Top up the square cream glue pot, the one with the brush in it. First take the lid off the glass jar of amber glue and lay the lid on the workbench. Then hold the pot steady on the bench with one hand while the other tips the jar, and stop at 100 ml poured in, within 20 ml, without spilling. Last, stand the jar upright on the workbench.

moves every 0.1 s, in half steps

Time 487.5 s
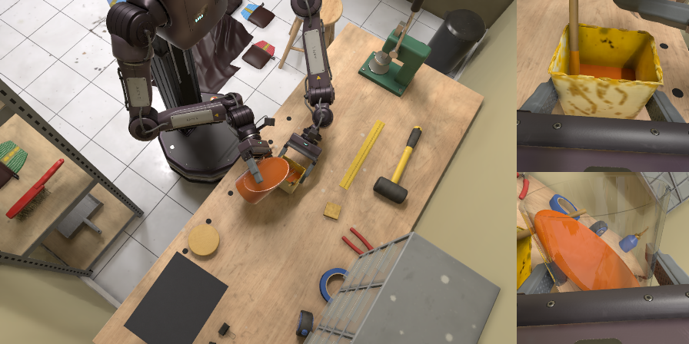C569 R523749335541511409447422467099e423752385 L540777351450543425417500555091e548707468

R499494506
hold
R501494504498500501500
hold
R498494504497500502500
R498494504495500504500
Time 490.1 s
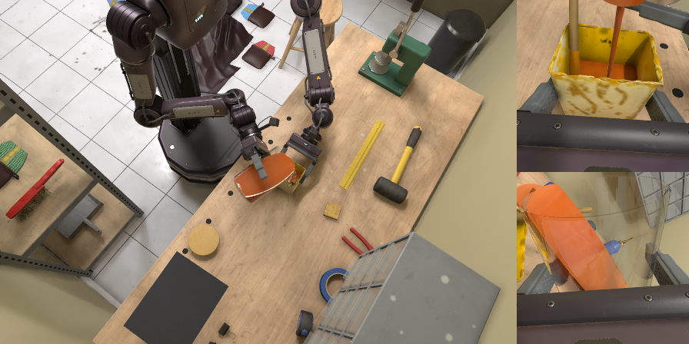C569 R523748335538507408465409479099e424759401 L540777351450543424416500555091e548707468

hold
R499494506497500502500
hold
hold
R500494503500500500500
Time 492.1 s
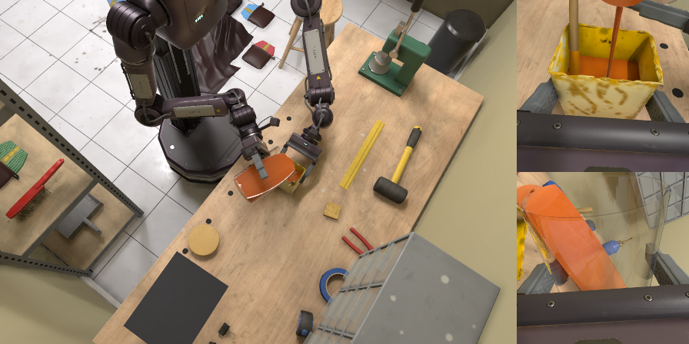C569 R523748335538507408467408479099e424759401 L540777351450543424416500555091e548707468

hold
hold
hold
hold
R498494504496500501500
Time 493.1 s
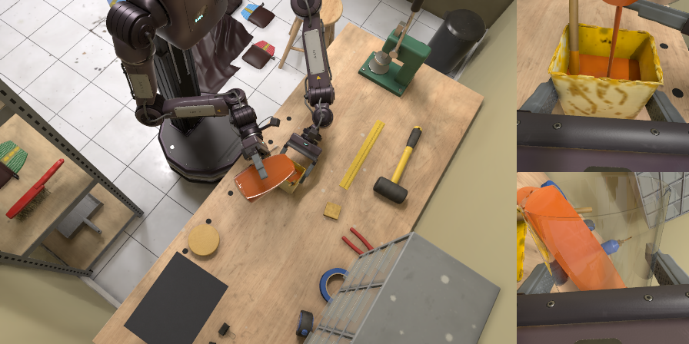C569 R523748335538507408465409479099e425759402 L540777351450543424416500555091e548707468

R499498506511498481500
R499502506514500476500
R501502504515500473500
R501500504516500472500
R499500506516500472500
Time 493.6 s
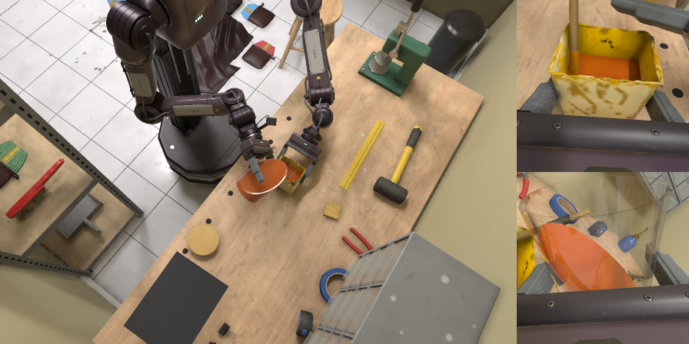C569 R524749336540511409445424466099e424760405 L540777351450543424416500555091e548707468

R499500506515500473500
R501500504510500480500
R500498503506500485500
R498496504504500492500
R498494504
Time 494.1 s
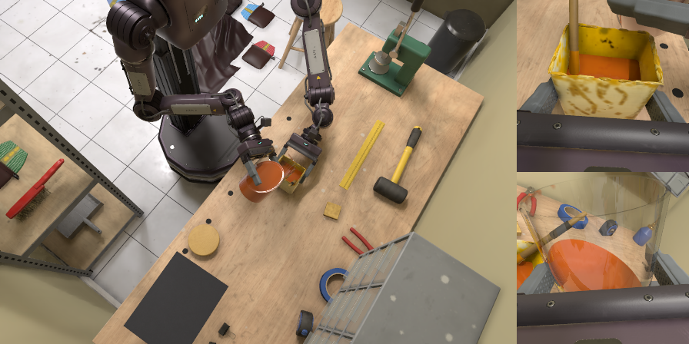C569 R524750336542513410432439459099e423760407 L540777351450543424416500555091e548707468

hold
hold
hold
hold
R494498495502498496500
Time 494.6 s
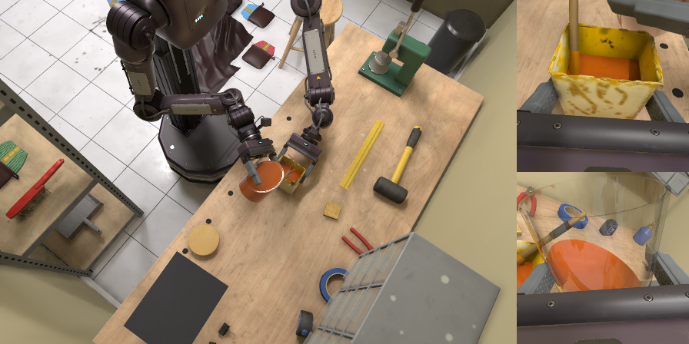C569 R524750336542513410432439459099e423760407 L540777351450543424416500555091e548707468

R488502484505498491500
R478506469511498484500
R473510455514496476500
R470512448518496471500
R469512443518498471500
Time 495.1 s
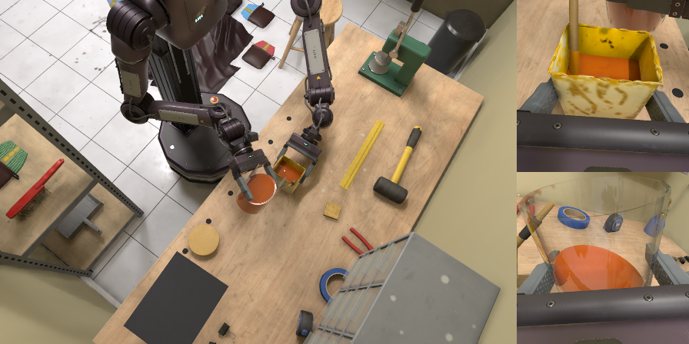C569 R519754325548516414424459450099e413758403 L540777351450543425416500555091e548707468

R471516439518498471500e467484477
R473520432518498471500
R476518430518498471500
R479520433518498474500
R483520448514498479500
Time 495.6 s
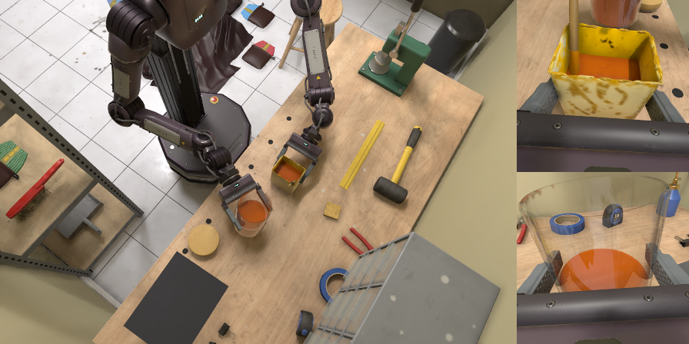C569 R513761306555517418418491443099e406755399 L540777351450543425416500555091e548707469

R486518465509500485500
R492516486
R496514498500500497500
R498510504
R498504504
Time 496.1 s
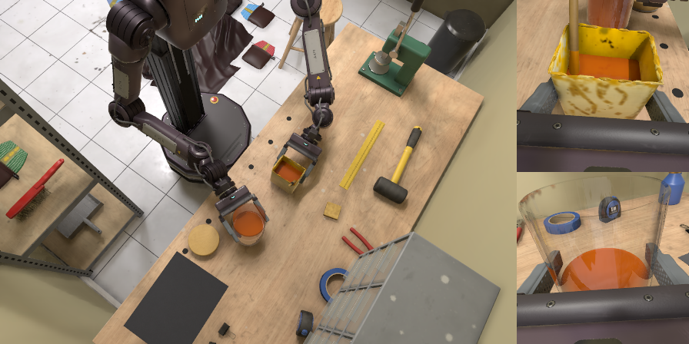C569 R511767301556517419418500443099e407755399 L540777351450543425416500555091e548707469

R500500503
hold
hold
R498496504498500501500
R500494503
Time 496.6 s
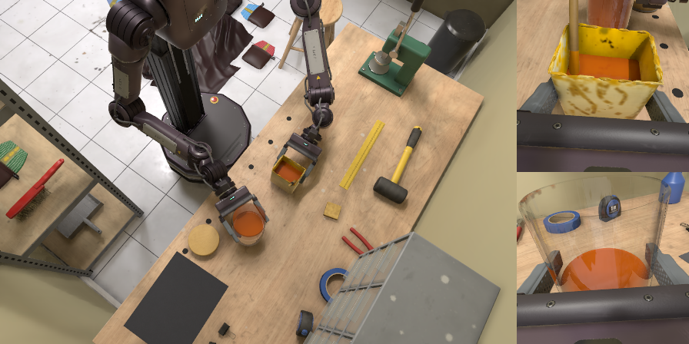C569 R511767301556517419418500443099e407755399 L540777351450543425416500555091e548707468

hold
hold
hold
R500498503500500500514 L499498506499500498519
hold
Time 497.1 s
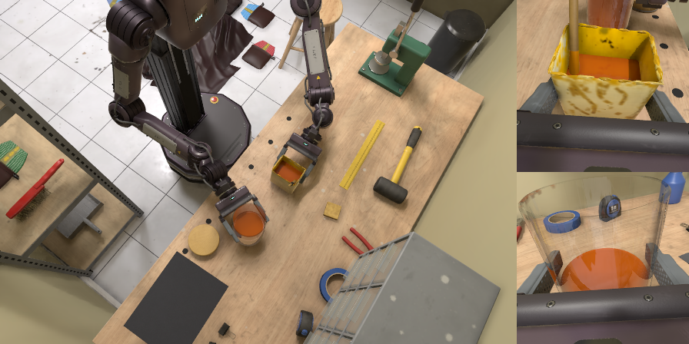C569 R511767301557517419418500443099e407755398 L540777351450543424416500555091e548707469

hold
hold
R498498504500500500500
hold
R498500504 L498496504
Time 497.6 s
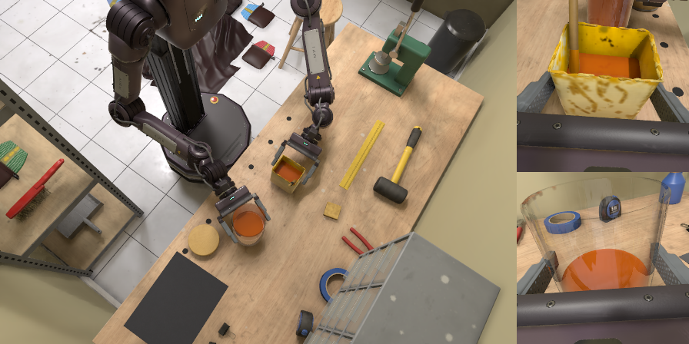C569 R511767301557517419418500442110e407755398 L540777351451543424416501555110e548707469

R491502512 L501490512
R481502525500502500500 L510482523
R470498546 L522468539
R460496563 L530460552
R454494568 L535454559
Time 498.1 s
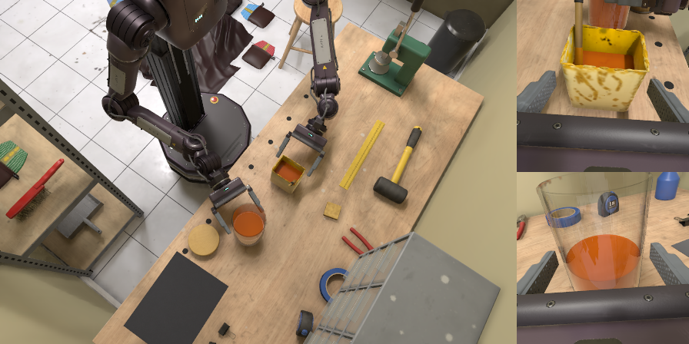C569 R505768310556517419418500443110e399754405 L544771359451543424416501555110e555699476

R456494567 L534456557e532470548
R466496551 L526466543e522482539
R478498534 L516478528e512492526
R489500516 L508488514e503498508
hold
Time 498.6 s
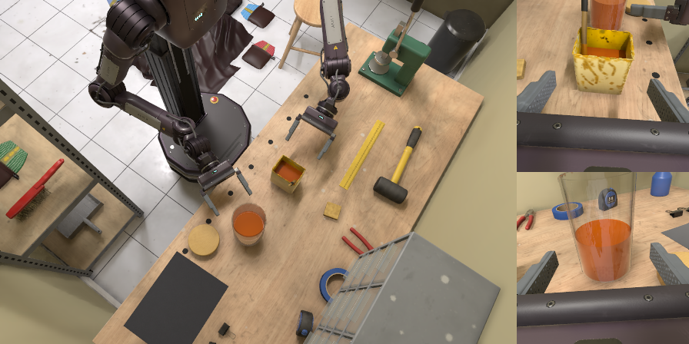C569 R497767322556517419418500443110e390751413 L551763369451543424416501555110e561693486

hold
hold
hold
hold
hold
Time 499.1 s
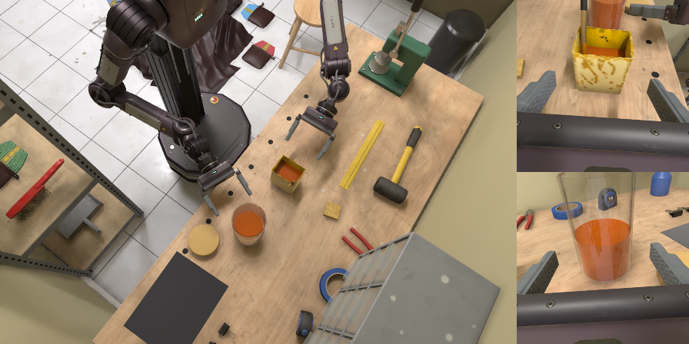C569 R497767321556517419418500443110e390751413 L550763368450543424417501555110e561693486

hold
hold
L500498503
hold
hold
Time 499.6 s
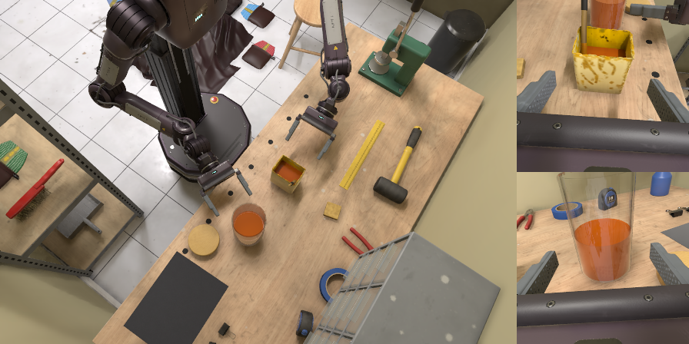C569 R497767321556517419418500443110e390751413 L551764368451543424416501555110e561693486

hold
hold
hold
hold
hold
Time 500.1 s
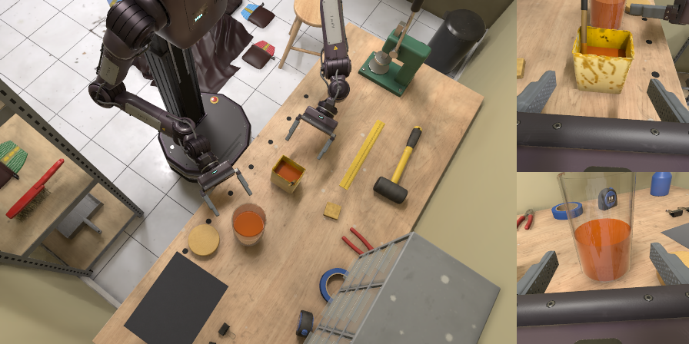C569 R497767321556517419418500443110e390751413 L551763368451543424416501555110e561693486

done
